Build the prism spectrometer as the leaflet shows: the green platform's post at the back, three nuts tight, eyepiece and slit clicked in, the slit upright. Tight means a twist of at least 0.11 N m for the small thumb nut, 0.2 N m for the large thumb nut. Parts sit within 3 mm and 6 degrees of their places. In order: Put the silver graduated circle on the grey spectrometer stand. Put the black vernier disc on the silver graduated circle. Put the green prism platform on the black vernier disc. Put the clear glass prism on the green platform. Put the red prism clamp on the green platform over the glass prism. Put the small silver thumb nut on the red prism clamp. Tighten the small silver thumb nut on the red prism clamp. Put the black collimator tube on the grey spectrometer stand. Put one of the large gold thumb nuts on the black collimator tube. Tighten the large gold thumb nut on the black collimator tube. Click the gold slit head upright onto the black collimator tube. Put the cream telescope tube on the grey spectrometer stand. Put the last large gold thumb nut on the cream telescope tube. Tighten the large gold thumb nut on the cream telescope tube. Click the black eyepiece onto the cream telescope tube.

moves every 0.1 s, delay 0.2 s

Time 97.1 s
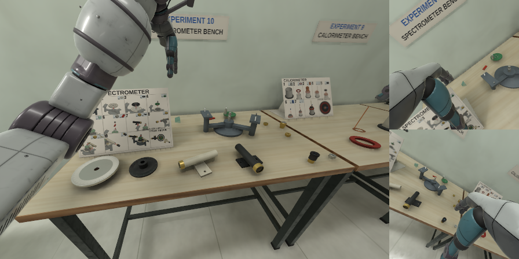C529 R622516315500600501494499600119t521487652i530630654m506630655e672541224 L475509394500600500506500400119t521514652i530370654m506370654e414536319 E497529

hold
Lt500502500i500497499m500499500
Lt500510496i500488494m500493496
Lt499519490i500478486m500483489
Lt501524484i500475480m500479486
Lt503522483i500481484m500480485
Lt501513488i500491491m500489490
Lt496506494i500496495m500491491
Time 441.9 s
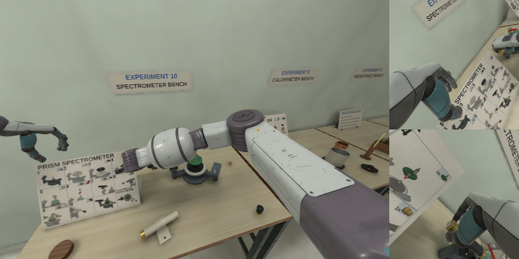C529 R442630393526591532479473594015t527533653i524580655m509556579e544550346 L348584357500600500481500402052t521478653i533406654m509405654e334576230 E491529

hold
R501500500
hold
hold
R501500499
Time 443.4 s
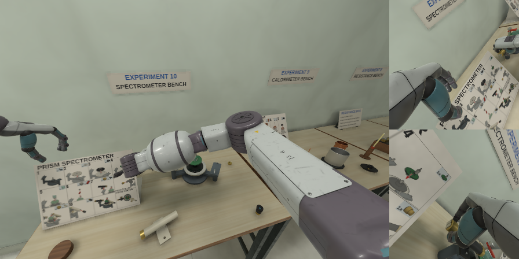C529 R441630393524589538481465592015t522532653i523579655m509556579e542552346 L348584357500600500481500402052t521478653i533406654m509405654e334576230 E491529

R505501500
R506501501
R508501501500500500500
R510501501e506496501
R511501502
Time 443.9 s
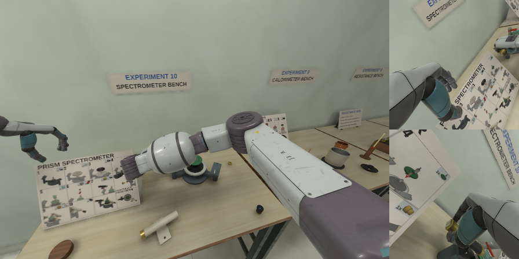C529 R442630393524588540482463591015t524532653i523579655m509556579e544552346 L348584357500600500481500402052t521478653i533406654m509405654e334576230 E491529

R501500500500500500500
hold
hold
hold
hold
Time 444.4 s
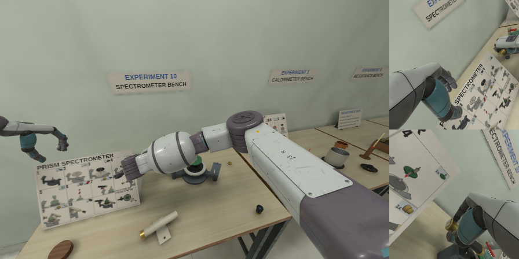C529 R441630392523589540482463591015t525532653i523580655m509556579e543551346 L348584357500600500481500402052t521478653i533406654m509405654e334576230 E491529

hold
R502501500t500522494
R501501500
R500501500499500500500
R500500500498499500500
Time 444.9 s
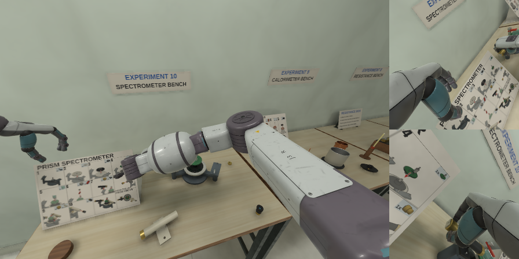C529 R441630392524588540482463591015t525532653i523580655m509556579e543552346 L348584357500600500481500402052t521478653i533406654m509405654e334576230 E491529

R501500500497498501500
R501500500497497501500
R501500500497497501500
R501499501497497502500
R501499501497497502500
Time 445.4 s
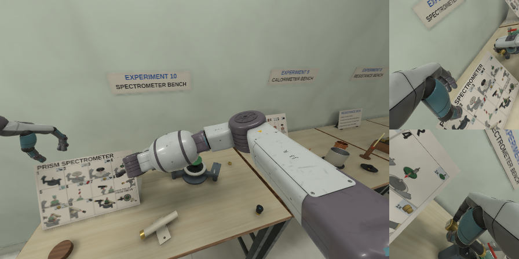C529 R441630392521590537479467592015t524532653i523580655m509556579e545551346 L348584357500600500481500402052t521478653i533406654m509405654e334576230 E491529

R502500501497498502500
R502500501498498501500
R503500501498498501500t501522494
R504500501498498501500
R506500502
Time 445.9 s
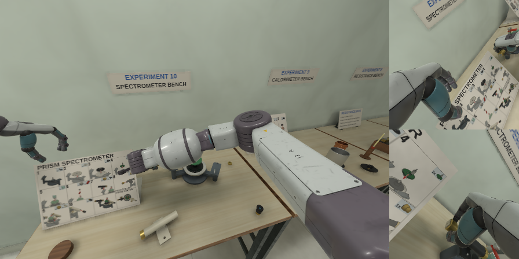C529 R442630393517593534476471593015t525532653i523580655m509556579e550551346 L348584357500600500481500402052t521478653i533406654m509405654e334576230 E491529

R507501502
R509501502
R510500502
R512501502
R513501502
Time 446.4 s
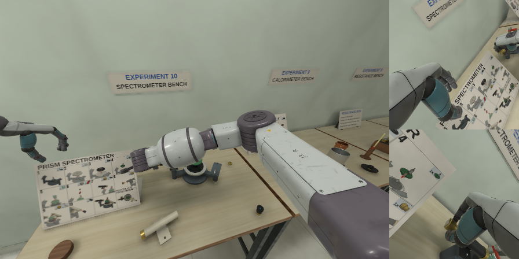C529 R444630393516593533475472592015t529533653i523580655m509556579e553551346 L348584357500600500481500402052t521478653i533406654m509405654e335576230 E491529

R513500502
R510500502t498521494i504479493
R500500500500500500500t496520494i503478492
R499500500500501500500
R501500500t498521494
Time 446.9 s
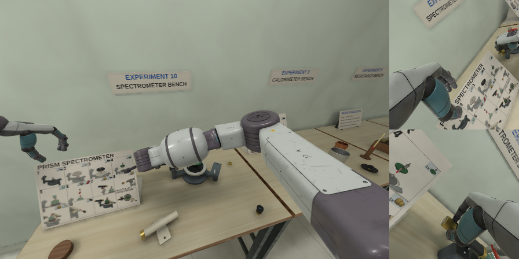C529 R445630393516593533474472592010t526536653i525576654m509556579e555551346 L348584357500600500481500402052t521478653i533406654m509405654e335576230 E491529

hold
hold
hold
R500500500
R497500499
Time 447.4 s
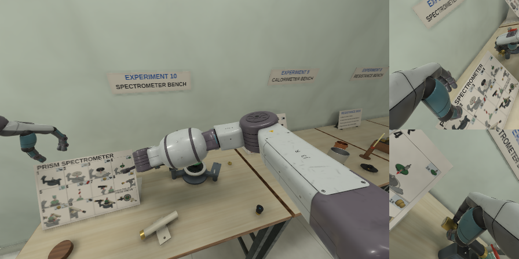C529 R445630393516593533475472593010t525536653i524576654m509556579e554552346 L348584357500600500481500402052t521478653i533406654m509405654e334576230 E491529

R493496495
R491491490498500500500
R497483481496500500500e501488500
R506478474495499500500e511484500
R517480468494499501500t502521493e522487500
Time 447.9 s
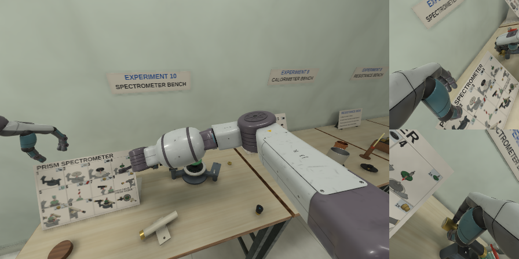C529 R443626389516594530475474593010t524536653i524576654m509556579e553550346 L348584357500600500481500402052t521478653i533406654m509405654e334576230 E491529

R526490466492500501500e529494499
R528506469492500501500e529503498
R525521474492499501500e526510497
R519538480492499501500e519520498
R513545487492500501500e513525497
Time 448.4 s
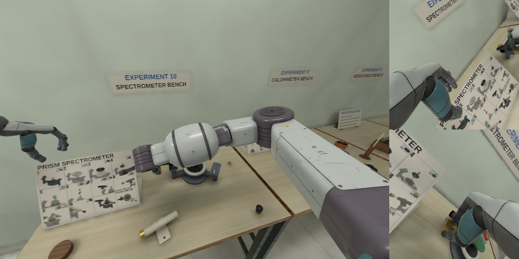C528 R454625372513597519474485595010t524536653i524576654m509556579e566549346 L348584357500600500481500402052t521478653i533406654m509405654e333576230 E491529

R508548492492500501500e508528497
R506548496492499501500e506527496
R505549497493499501500e503527496
R503542500495500501500e501523496
R501529500t503521494i504479493e500517497
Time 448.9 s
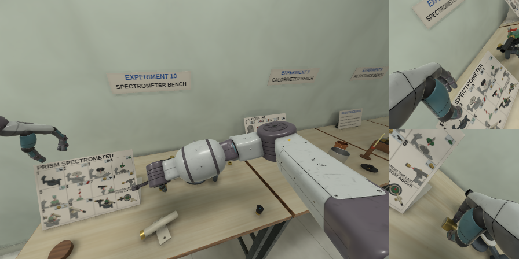C529 R459651367512599505473498596010t524536652i524576654m509556579e570563344 L348584357500600500481500402052t521478653i533406654m509405654e334576230 E491529

R500519499499499501500e500511498
R500508499
R501502500500500500500
hold
hold
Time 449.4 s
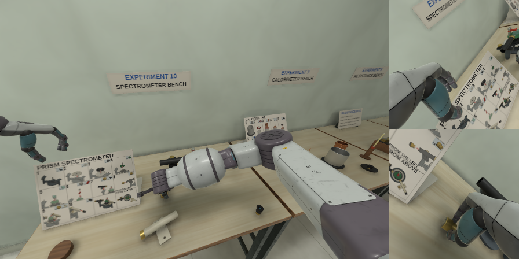C529 R459660367511599503472501596010t525536653i525576655m509556579e570568343 L348584357500600500481500402052t521478653i533406654m509405654e334576230 E491529

hold
R499502500
R500503500
R500504499
R500504500
R500503500
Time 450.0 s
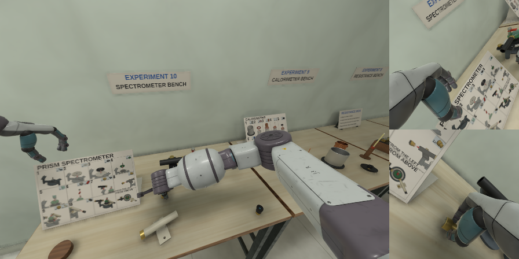C529 R459661367511599503472501596010t525536653i525576655m509556579e570569343 L348584357500600500481500402052t521478653i533406654m509405654e334576230 E491529

R500502500t503521493i502479492
R500502500
R500502500
R500502500
R500502500
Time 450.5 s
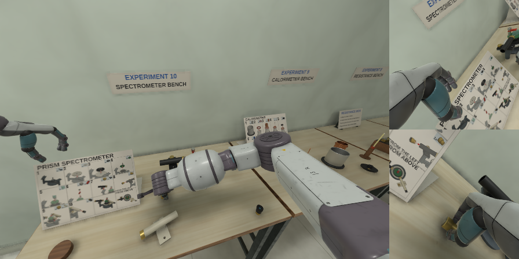C529 R459663367511599503472501596010t526536652i524576654m509556579e570570343 L348584357500600500481500402052t521478653i533406654m509405654e334576230 E491529

R500500500
hold
hold
hold
hold
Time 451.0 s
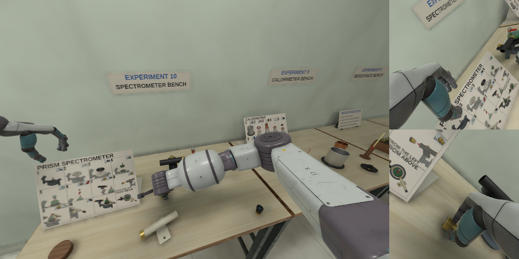C529 R459663367511599503472501596010t527536652i524576654m509556579e570570343 L348584357500600500481500402052t521478653i533406654m509405654e334576230 E491529

hold
Rt502519495i503481494
Rt501509498i501491498
Rt500499500i500501500
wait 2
Rt500499500i500500499
Rt500499500i500501500
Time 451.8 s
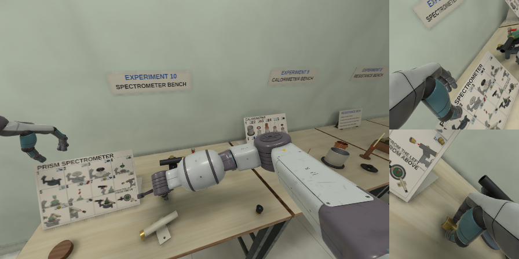C529 R459663367511599503472501596013t527534653i524578655m509556579e570570343 L348584357500600500481500402052t521478653i533406654m509405654e334576230 E491529

Rt499494500i499507500m500499502
Rt497490500i498513500m500501505
Rt496488500i498514500m500499507
Rt496493500i499509500m500500507
Rt498498500m499500507
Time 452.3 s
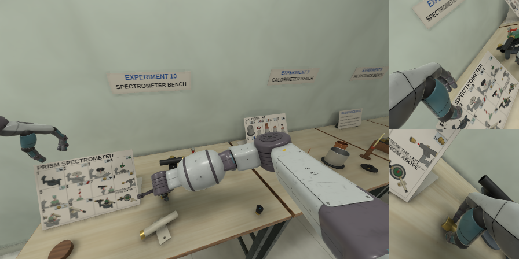C529 R459663367511599503472501596025t525526653i522587654m509556582e570570343 L348584357500600500481500402052t521478653i533406654m509405654e334576230 E491529

Rt499501500m499499506
R498500499501500498500m500499505
R494500499502501495500m500500502
R490500498502502492500m500500502
R488500498503502490500m500500501
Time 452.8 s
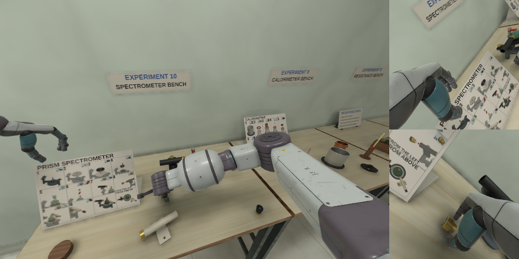C529 R458663367513599504473500596031t522522653i522593655m508554592e567570343 L348584357499600500481500402052t521478653i533406654m509405654e334576230 E491529

R489500498503502490500
R491499498502502491500
R494499498502501494500
hold
hold
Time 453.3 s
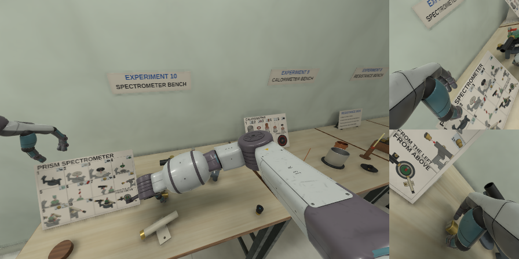C529 R454663366529596507476500597031t522523653i522593655m509554593e553569344 L348584357500600500481500402052t521478653i533406654m509405654e334576230 E491529

hold
R500501500
R500502500t499503500i500496500
Rt499504500i500495500
hold
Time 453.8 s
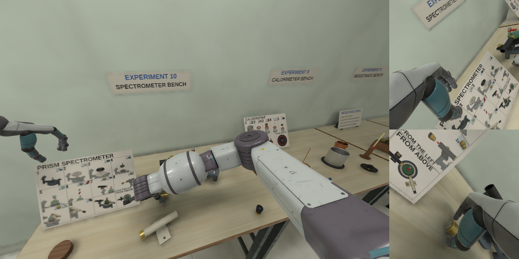C529 R454663366530595508476500597031t522523653i522593655m509554593e552570344 L348584357500600500481500402052t521478653i533406654m509405654e334576230 E491529

Rt500503500i501495500
Rt500503500i500495500
Ri500495500
Rt500503500i500496500
Rt500503500i501495500
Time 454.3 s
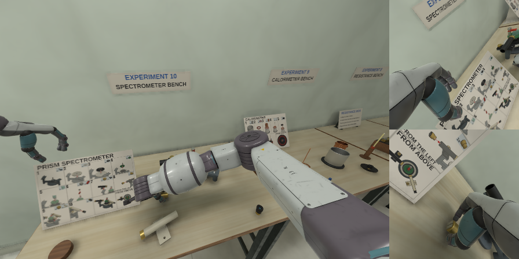C529 R454663366530595508476500597022t521528653i522586655m509554593e552570344 L348584357500600500481500402052t521478653i533406654m509405654e334576230 E491529

Rt500503500i501495500
Rt500504500i501495500
Ri500495499
Rt501515496i502485495m500500497
Rt502526493i504475491m500499496
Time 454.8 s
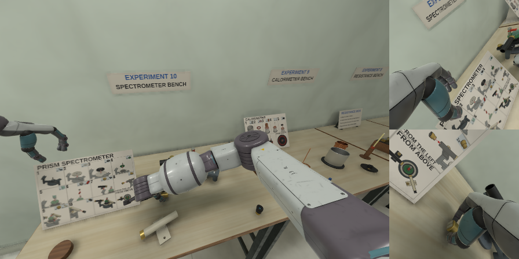C529 R454663366530595508476500597017t521530653i523581655m509554593e552570344 L348584357500600500481500402052t521478653i533406654m509405654e334576230 E491529

Rt503530491i505473490
Rt503530491i505472490m500500496
Rt504530491m500500496
Rm500500496
Rm500500496
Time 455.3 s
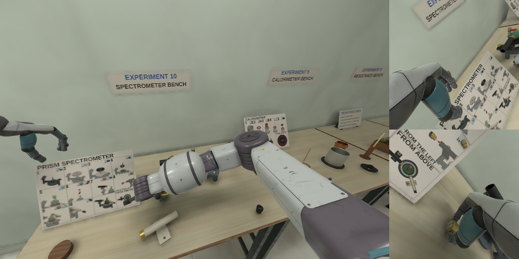C529 R454663366530595508476500597014t521532653i525579654m509554588e552570344 L348584357500600500481500402052t521478653i533406654m509405654e334576230 E491529

hold
Rm500500496
R500499500
R500497500m500501497
R500492500e501492501
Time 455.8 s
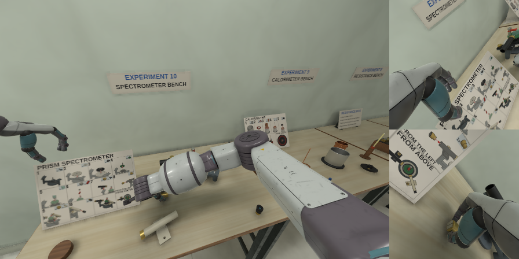C529 R454663366530595508476500597014t521532653i525579655m509554582e552570344 L348584357500600500481500402052t521478653i533406654m509405654e334576230 E491529

R502488498e503489502
R509482492t505530490m500501499
R518480484
R528477477
R536478471e532485500
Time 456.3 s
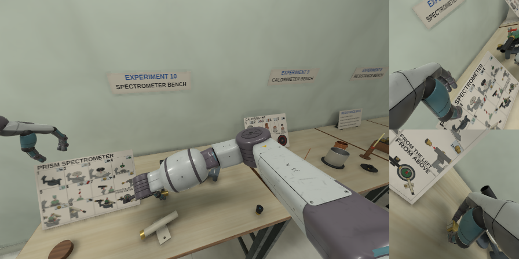C529 R456657363530595508476499597015t521532653i525579655m509556579e557565345 L348584357500600500481500402052t521478653i533406654m509405654e334576230 E491529

R538479468501500500500e532485499
R533477472503500500500e528486498
R517475486504500501500e515487499
R499474503506500501500e501486501
R480478519507500501500e485488503
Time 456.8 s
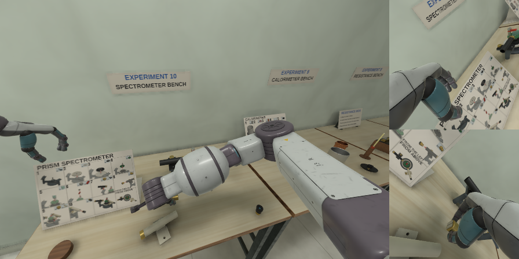C529 R473645349528595512475495597015t521532653i524579655m509556579e572557345 L348584357500600500481500402052t521478653i533406654m509405654e334576230 E491529

R467483530507500501500e474491504
R461489535507500502500e469495504
R460491537507500502500t506529491e468497503
R460491538508500502500e468498502
R461492538508499503500e469499501
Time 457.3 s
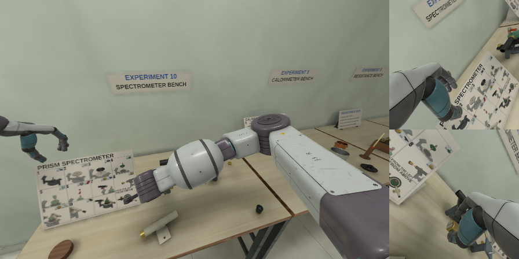C529 R460635363525594523476482595015t521533653i524579655m509556579e559553346 L348584357500600500481500402052t521478653i533406654m509405654e334576230 E491529

R462494538508499503500e470500500
R464495540507499503500e472501499
R472495539505499502500e479501499
R483496534503499502500e488500499
R495497524
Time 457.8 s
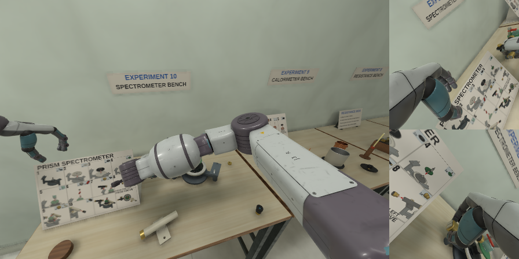C529 R439631384522591535476471593015t523532653i524579655m509556579e543553346 L348584357499600500481500402052t521478653i533406654m509405654e334576230 E491529

R504498514
hold
R502500501501500500500
R500500500501500500500
hold
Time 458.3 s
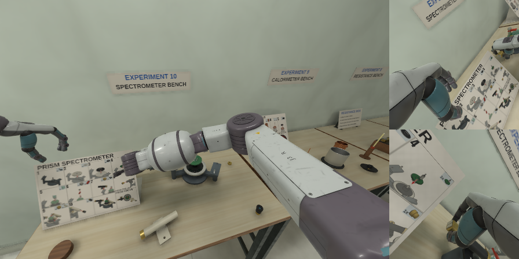C529 R437630393520591536476469592015t523532653i524579655m509556579e543553346 L348584357499600500481500402052t521478653i533406654m509405654e334576230 E491529

hold
R501499501500500499500
R501499501499500499500
R501499500498501498500
R501500500498501497500
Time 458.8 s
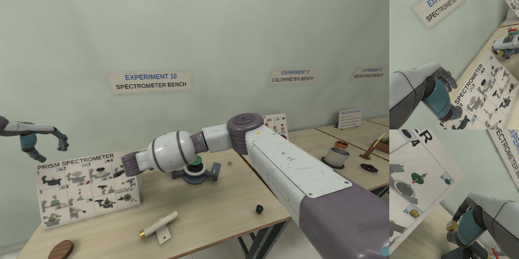C529 R438630393521591537476468592015t523532653i524579655m509556579e543553346 L348584357500600500481500402052t521478653i533406654m509405654e334576230 E491529

R500499500498500497500
R501499500498500498500
R501499500498501498500
R502500500498501498500
hold
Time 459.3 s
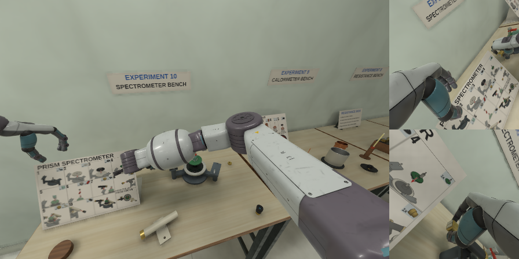C529 R438630393525591533476473593015t523532653i524579655m509556579e542552346 L348584357500600500481500402052t521478653i533406654m509405654e334576230 E491529

hold
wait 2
R500499500499500500500
hold
R501499501499500499500
R502500501t503529491
